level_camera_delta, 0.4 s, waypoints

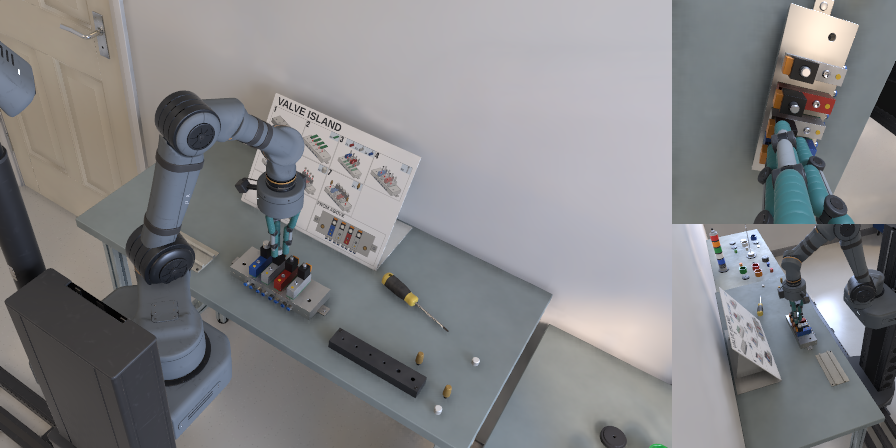R -47 1123 1071, 0 100 0, 40 0 -92, 15. Base. Camera 2087, 5 69 72, 100 -7 0

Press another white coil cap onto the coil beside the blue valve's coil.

R500506500500500500485 B500500500
